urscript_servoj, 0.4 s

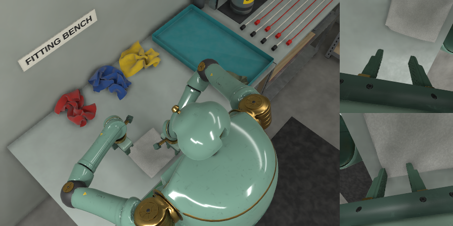R joints 76 22 -128 104 73 -61 25, 327 -87 775, -2 0 -100, 100 0 -2, 40. L joints 73 26 -89 99 100 -100 15, 445 103 920, 0 -6 -100, -100 0 0, 52. Torso joints 395. Base. Camera -127 427 2330, 34 -36 -87, -73 -69 1
servoj([1.3210, 0.3896, -2.2293, 1.8068, 1.2693, -1.0673, 0.4377]) # right
rq_move(163) # right
servoj([1.2770, 0.4513, -1.5569, 1.7313, 1.7403, -1.7408, 0.2615]) # left
rq_move(135) # left
set_torso([0.395])
set_base([0.000, 0.000, 0.0000])

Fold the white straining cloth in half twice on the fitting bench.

servoj([1.3191, 0.3855, -2.2342, 1.8105, 1.2687, -1.0755, 0.4483]) # right
rq_move(162) # right
servoj([1.2778, 0.4509, -1.5573, 1.7313, 1.7410, -1.7419, 0.2621]) # left
set_base([0.000, 0.000, 0.0002])
